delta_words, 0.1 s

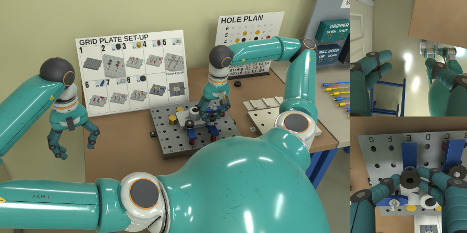R 153 684 805, 1 100 0, -97 1 -26, 23, tips 0 -20 145, 12 21 146, -12 20 146. L -245 599 560, 0 100 0, 92 0 40, 54, tips 0 36 145, 12 -34 146, -12 -35 146. Base. Camera 787, 2 65 76, 100 -3 0

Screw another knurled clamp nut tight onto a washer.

R down 3 close 14t500520491i500483494m500484494 L right 0 open 1t500501500i500500500m500499500 B500500500
